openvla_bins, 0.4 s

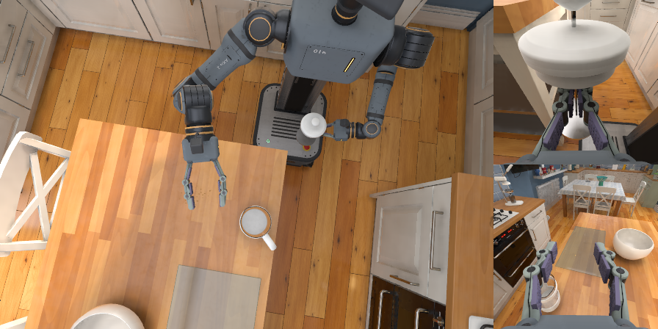R -92 83 722, 9 99 8, -100 9 -2, 58. L 257 -137 1263, -96 -2 27, 7 -98 18, 4. Camera 2062, 0 -18 -98

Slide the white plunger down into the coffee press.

128 128 128 128 128 128 140 128 128 123 128 128 128 0
